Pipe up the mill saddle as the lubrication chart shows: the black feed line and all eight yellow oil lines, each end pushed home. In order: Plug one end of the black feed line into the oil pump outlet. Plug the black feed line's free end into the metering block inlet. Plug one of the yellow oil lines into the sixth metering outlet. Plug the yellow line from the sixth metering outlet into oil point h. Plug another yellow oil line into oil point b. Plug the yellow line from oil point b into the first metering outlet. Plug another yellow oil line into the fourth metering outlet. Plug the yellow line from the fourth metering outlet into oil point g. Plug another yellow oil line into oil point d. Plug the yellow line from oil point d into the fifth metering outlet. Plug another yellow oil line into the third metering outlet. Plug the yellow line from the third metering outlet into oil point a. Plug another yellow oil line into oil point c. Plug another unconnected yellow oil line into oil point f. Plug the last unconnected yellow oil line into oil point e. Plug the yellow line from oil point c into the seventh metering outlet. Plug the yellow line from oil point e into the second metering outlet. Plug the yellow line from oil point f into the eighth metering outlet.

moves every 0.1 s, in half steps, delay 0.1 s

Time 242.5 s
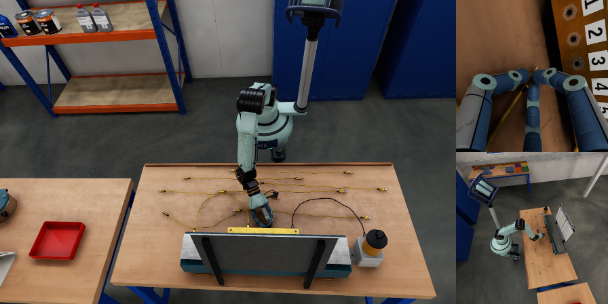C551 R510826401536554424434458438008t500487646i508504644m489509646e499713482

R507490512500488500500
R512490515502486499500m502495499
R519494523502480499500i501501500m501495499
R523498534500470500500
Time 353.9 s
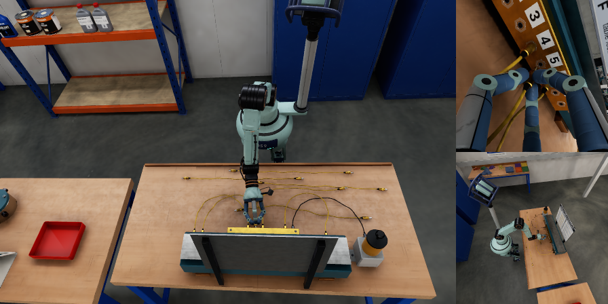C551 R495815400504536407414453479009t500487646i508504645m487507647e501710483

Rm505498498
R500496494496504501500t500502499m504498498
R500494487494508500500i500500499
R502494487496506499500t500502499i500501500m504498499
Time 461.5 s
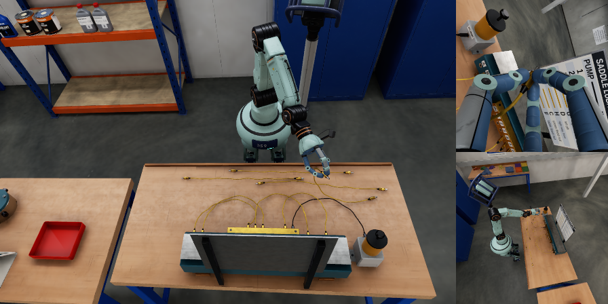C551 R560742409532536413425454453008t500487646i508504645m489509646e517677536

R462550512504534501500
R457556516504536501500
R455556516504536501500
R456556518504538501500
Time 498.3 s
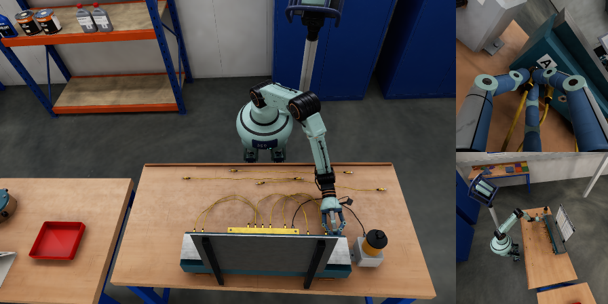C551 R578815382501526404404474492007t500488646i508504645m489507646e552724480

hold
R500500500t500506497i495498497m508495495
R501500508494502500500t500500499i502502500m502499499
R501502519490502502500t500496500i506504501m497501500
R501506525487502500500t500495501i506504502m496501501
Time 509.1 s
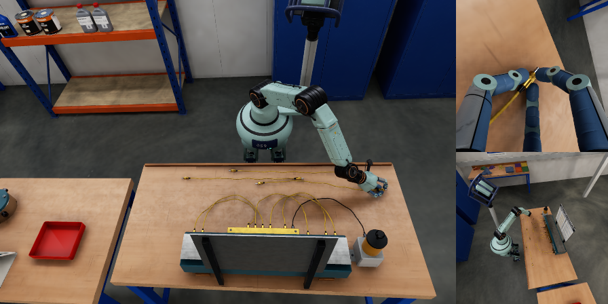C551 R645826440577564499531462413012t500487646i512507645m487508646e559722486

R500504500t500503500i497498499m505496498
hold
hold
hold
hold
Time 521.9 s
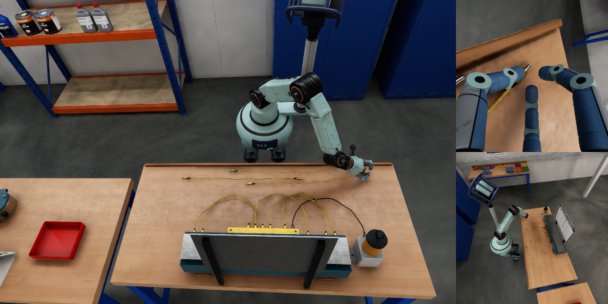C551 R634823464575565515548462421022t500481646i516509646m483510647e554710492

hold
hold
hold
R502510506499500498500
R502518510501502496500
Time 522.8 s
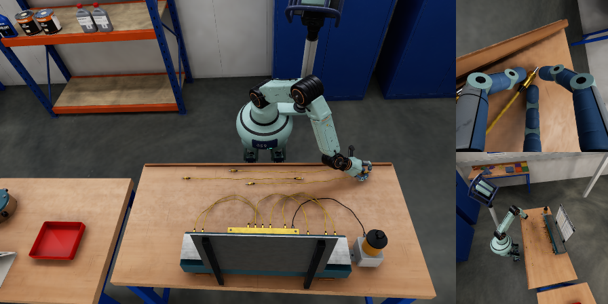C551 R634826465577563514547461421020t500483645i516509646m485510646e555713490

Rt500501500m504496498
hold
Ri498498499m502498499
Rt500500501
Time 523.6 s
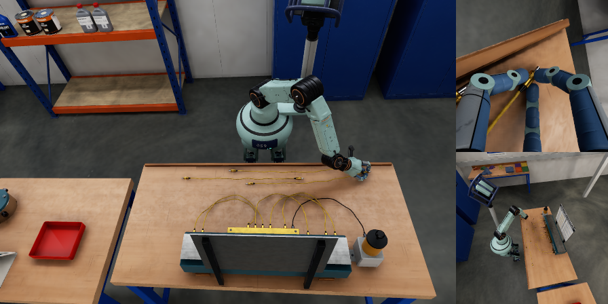C551 R633826465576563514547461420011t500486645i511506644m488508645e555713490

Ri499500500
Ri499499500
hold
hold
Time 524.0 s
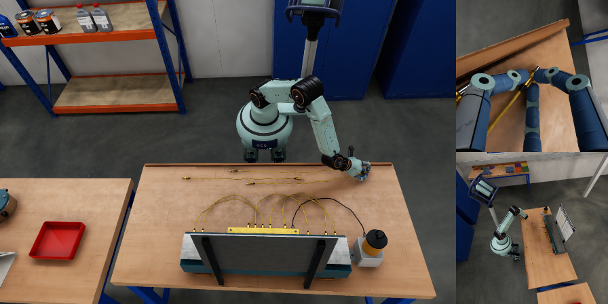C551 R633826465576563514547461420009t500487645i509505644m488508645e555713490

hold
hold
R502502499
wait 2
R502496499
R503490501
R503484508499502498500m502497499
R500482517501506496500i500501501m501498500
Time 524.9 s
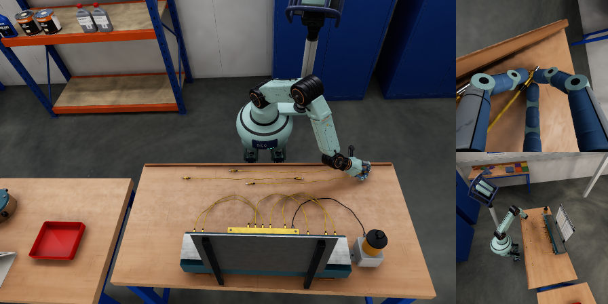C551 R634825465576563514547461420010t500486645i509505644m488508645e555712491

R503482537501512491500
R505484554502514487500
R504492552502512489500m502497499
R500498536501510491500
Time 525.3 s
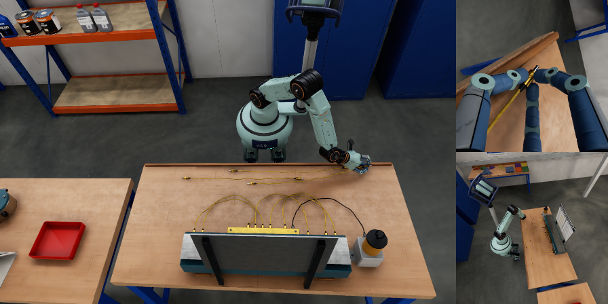C551 R634822473581558509538459417010t500486645i509506645m488508646e555708495

R499504520
R500510506
R501512502
R500510500
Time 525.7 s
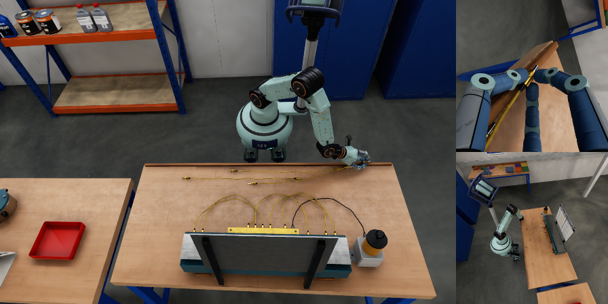C551 R635822478584555505533458415010t500486645i509506645m488508646e556707496

R499510498
R499510498
R500508500t500502499m498495500
hold
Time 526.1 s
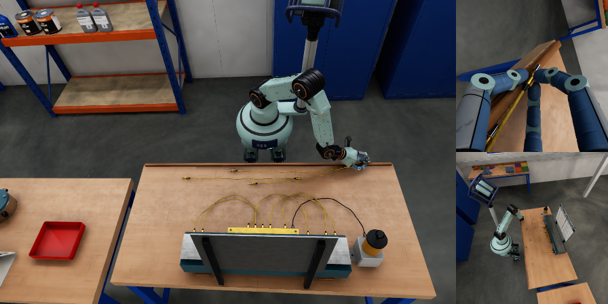C551 R634824478584554505533458415009t500486645i510506645m491509645e557709495

Rt500504499i498499499m497494500
Ri498498499
hold
R501506502
R501506504i498499499
R502508506
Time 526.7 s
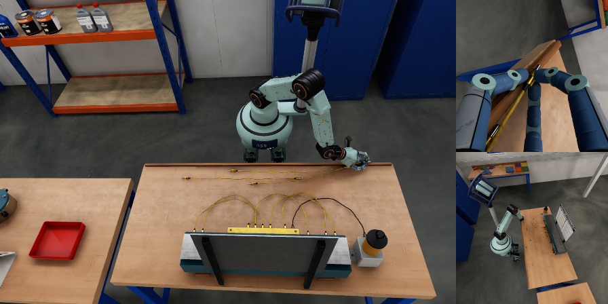C551 R634824478584554505532458415009t500486646i510506645m491509645e557709495

R502508506
hold
hold
R501492502t501504497i497497498m499491499
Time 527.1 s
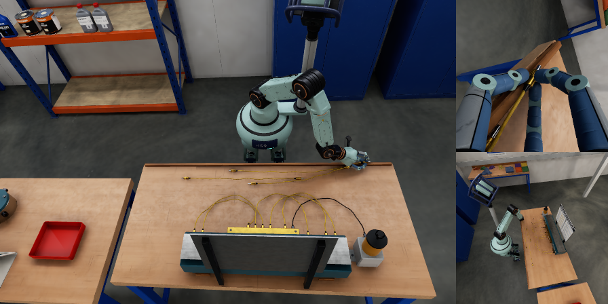C551 R634824478584554505532458415009t500487646i510507645m491510645e557709495

R497478499501502502500
R489462483499512498500t501504498m500493499
R481454466501522496500t500502500i501501501m501496499
R475460456501526497500m502497499
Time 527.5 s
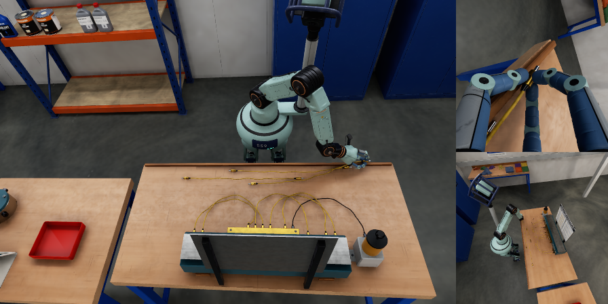C551 R634819477584554501529458414009t500486645i508504644m487507646e554705498

R475466449499530498500
R474470448499530496500i501500500
R472472446499532496500
R468474448499532496500
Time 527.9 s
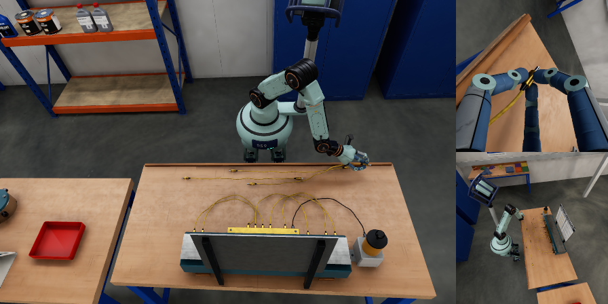C551 R628811466584552484509457410010t500486646i509505645m486507647e549699501

R463478452499532496500
R457480452499530498500m504498498
R451484452500532500500t500504499i499499500m505497498
R447486455500532500500t500504498i498499499m506496497
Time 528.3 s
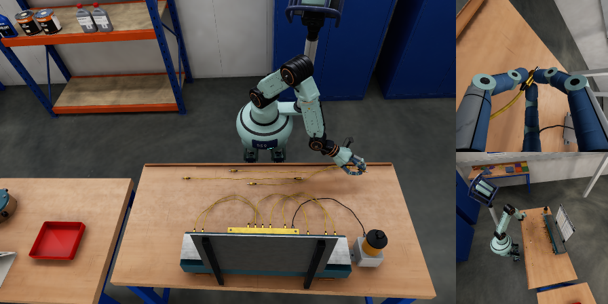C551 R620806454579550464487457411011t500486646i509505645m486507647e544696503

R447490460500532500500t500504498i497499499m507495497
R448494462498532501500t500505498i497498499m507494496
R448496462498532501500
R447496460501532502500i498499499
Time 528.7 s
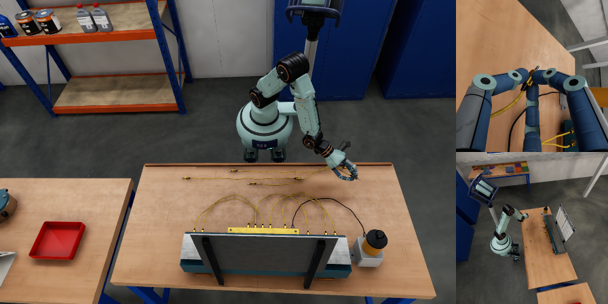C551 R608804444568550447466457416008t500487646i507504644m488508647e541693505

R446494458501532502500m507494496
R446494458500532500500
R446494458498532501500
R447494460498532501500
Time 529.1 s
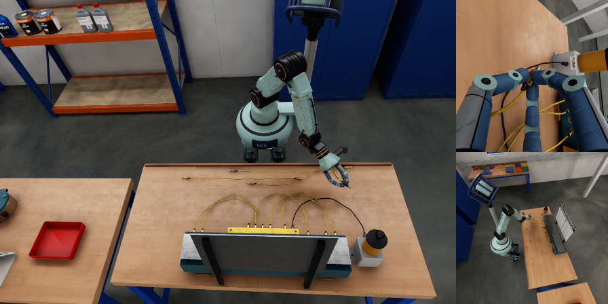C551 R596803435554550433448457426007t500487646i507504644m488508647e539692506

R450496461500532500500t500505497i499500500
R448500457498532501500
R451508454496530499500
R454516449494530500500
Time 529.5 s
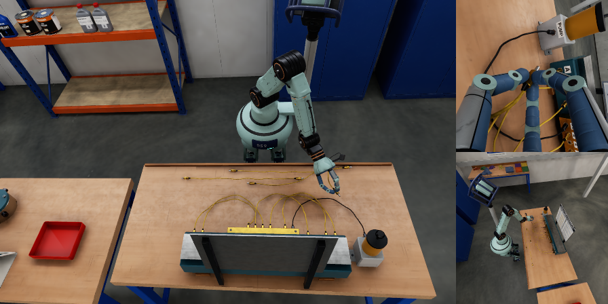C551 R584802426537550421432457441008t500487646i507504644m488508647e538692505

R456520444491532499500
R455524442491532499500
R457524441489530500500
R456524444489530500500
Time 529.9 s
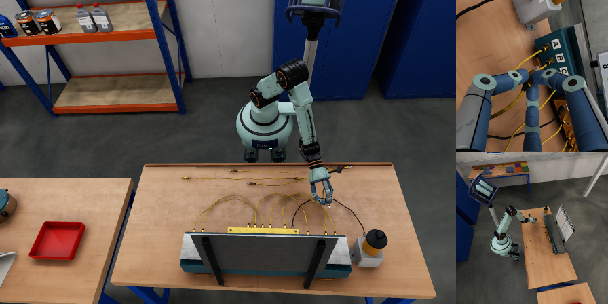C551 R573806413518545413420455460008t500487646i507504644m488508647e540698498

R457524446489530500500
R460522444489528498500
R469522443490526497500i500501500m507493496
R480518446494516500500
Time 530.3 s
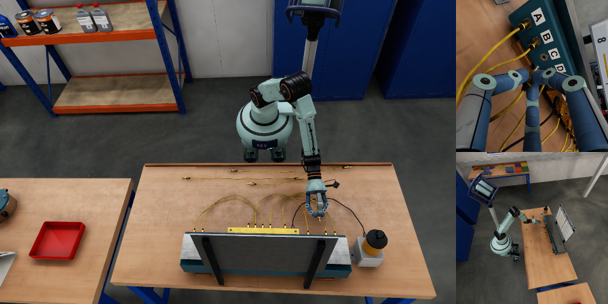C551 R563811401499538408413453482007t500487646i507504644m488508647e543708489

R490514450
R497510463
R499506475t500503499i499499499m506496497
R500504487500500500500i500499500m505496498
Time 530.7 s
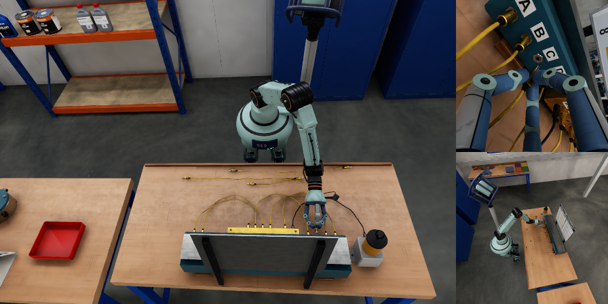C551 R560814391492536407412453489008t500487646i507505644m488508647e544714484

R501502496
Rt500503499
hold
R500500500502500499500
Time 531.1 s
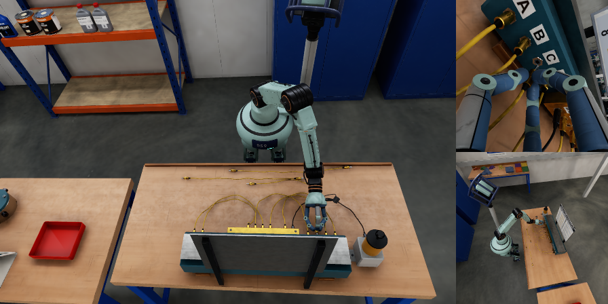C551 R560814389492536407412453489008t500486646i508504644m488508647e544715483

R501500491512496498500
R501498485521494499500
R499496485516496498500
R500498489506498500500t500505498i498500499m506495496
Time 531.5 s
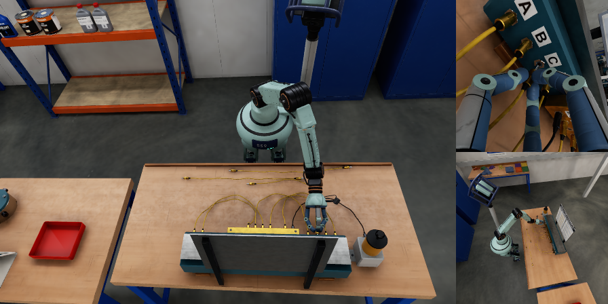C551 R560815387494543410412455484008t500486646i508504644m488508647e542713484

Rt500504499i499500500m505496497
R501500497
hold
Rm504496498
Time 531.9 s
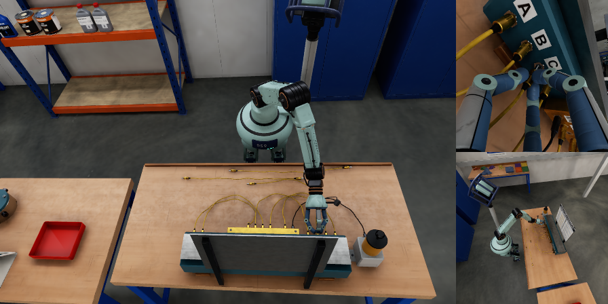C551 R560814386495546411413455482008t500486647i508504645m489508647e542713484

hold
R498500501t500503499i500501501m503496499
R497500503t500502499i501501501m502497499
R496498501
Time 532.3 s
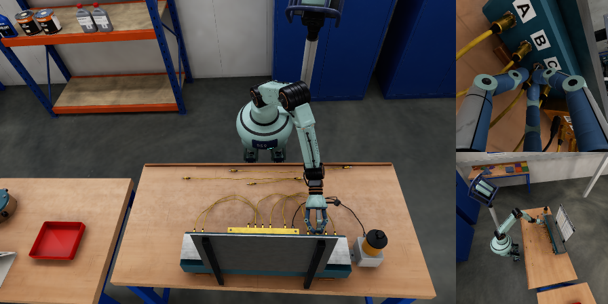C551 R560814386495546411413455482008t500486647i508504645m489508647e541713484

hold
R499500496
R501500496
hold
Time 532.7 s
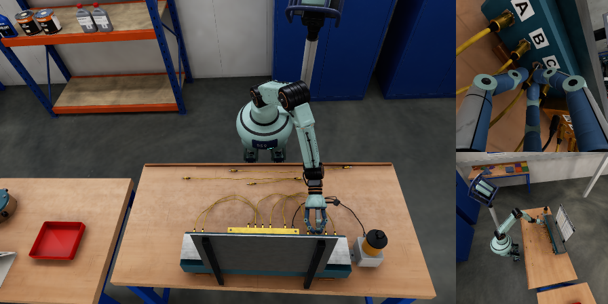C551 R559814386495546411413455482009t500486647i508505646m488508647e541713484

R501500497i501501501
hold
hold
R499500498t500503499i499499499m504497498
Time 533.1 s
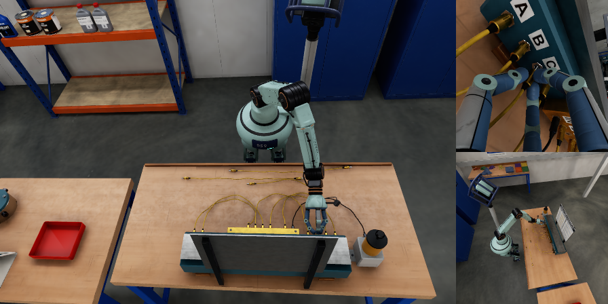C551 R559814385495546411412455482010t500486647i509505646m488508647e541713484

R499500496t500505498i496498498m506495497
R498500494
R498500494t500506498i496498498m507495497
R497500492t500507497i496498498m508494496
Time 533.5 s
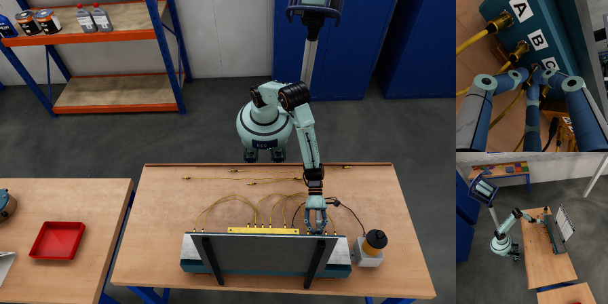C551 R559814385495546411412455482008t500486647i507504645m489508647e541713484

R497502492t500508497i496497497m509494495
R499502492i496497497
hold
Rm508493495
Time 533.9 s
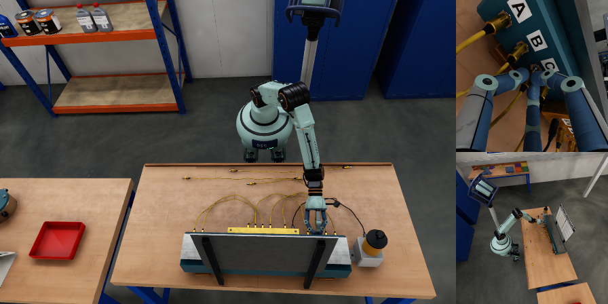C551 R559814384495546411412455482005t500487647i505503643m490508647e541713483

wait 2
R497500499t500506497i499500500m506494497
R498502501497500499500t500502498i504502501m502497498
R500506511487500500500t500497500i508505503m497499500
R501510521475500503500t500496500i510505503m495500500
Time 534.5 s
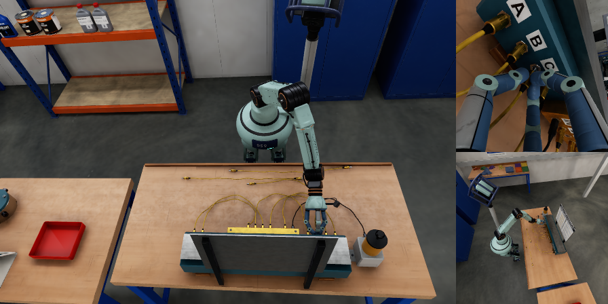C551 R559814384495545411412455482006t500487647i505503644m490508647e541713483

R503514525467500502500i507504502m494500500
R504514524465500502500m494501501
R503508514477500502500m496501500
hold
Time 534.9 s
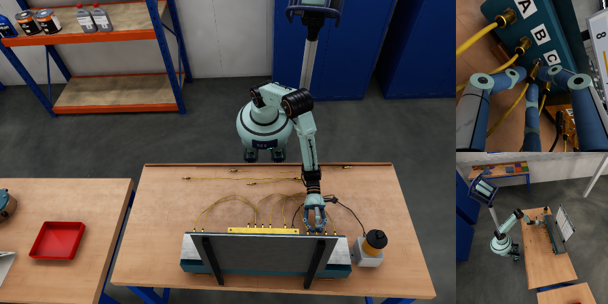C551 R560816388494525403413451492018t500483647i514508646m485508646e545721480

hold
hold
R501504504m499500501
R500506506t500506500i496498500m503499501
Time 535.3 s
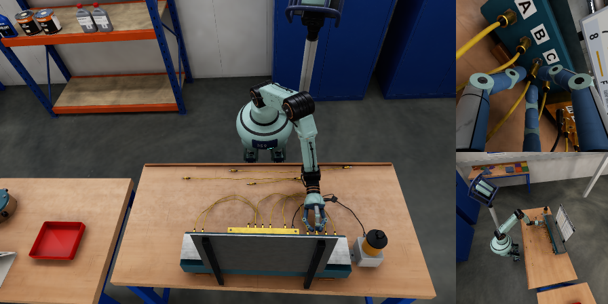C551 R560816389494521403413451494019t500483647i515508647m484509646e546722479

Rm504498500
Rt500506500i496498500m505497500
Ri497498500m505497500
Rt500503498i496498498m504498498
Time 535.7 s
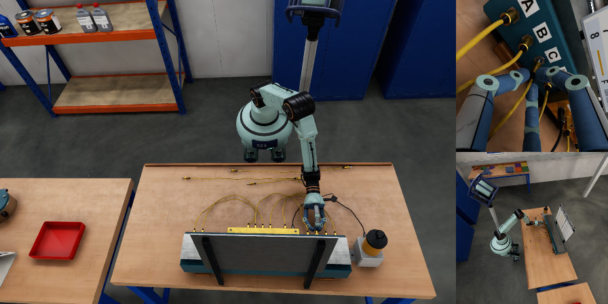C551 R560817390494521402413451494011t500488647i511507647m487507647e546723479

Rt500500499i498499500m503499500
Rt500499500
Rm501500500
hold
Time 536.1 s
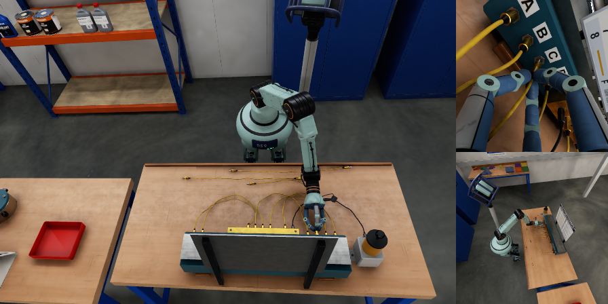C551 R560817390494521403413451494005t500490646i509505646m490506647e546723479

R501498497
R501498496
R500496494m500499500
R499494492
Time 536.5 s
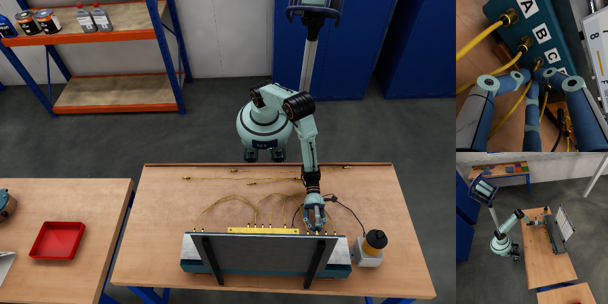C551 R560817389494521402413451494005t500489646i509505647m491506646e546723479

R499496492
R499498492
R498500490i501500500m501501500
R498500488t500501500
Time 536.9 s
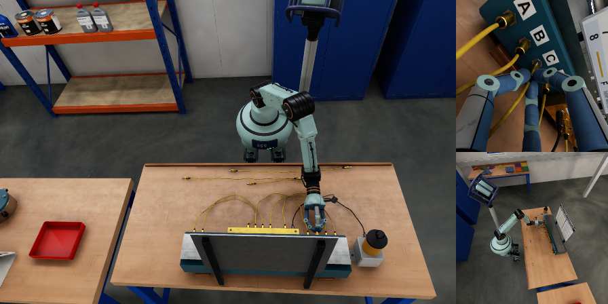C551 R560816388494522403413451494005t500489647i509505647m490505646e546722479

R498500488
R497500486
R497502486i499500500
R497500486
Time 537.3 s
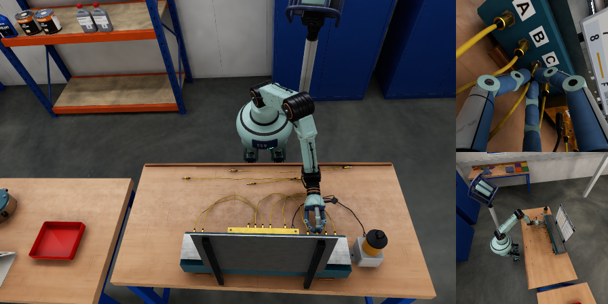C551 R560816387494522403413451494006t500489647i510505647m491505646e545723478

R498500482m501500501
R497500480
R498500477i499499499
R499502479t500502500
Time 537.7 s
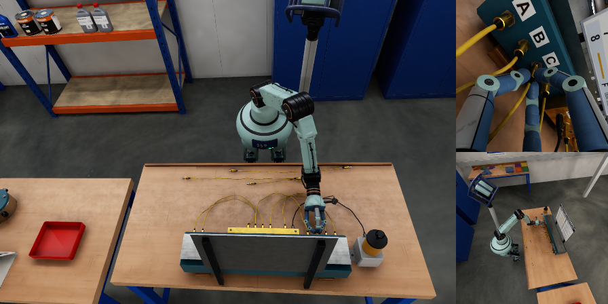C551 R560816386494522403413451494008t500488647i510506647m489507647e545723478

hold
Rt500503499i497498499m504497498
R499500496t500504499
Rt500504498
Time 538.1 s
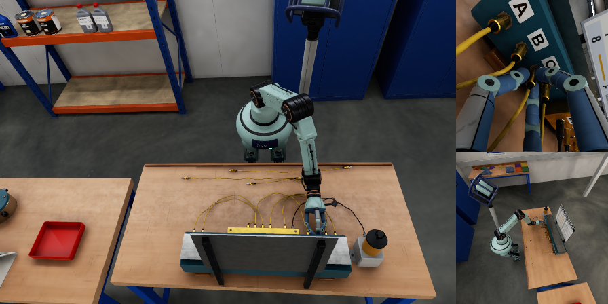C551 R559816384494521402413451494010t500488648i511506647m489507648e545724477

Rt500499498i501500498m500499497
R499500498t500496498i503501498m498500497
R499500503t500496498i504502498m497500497
R500500511498500501500t500496499m497501499
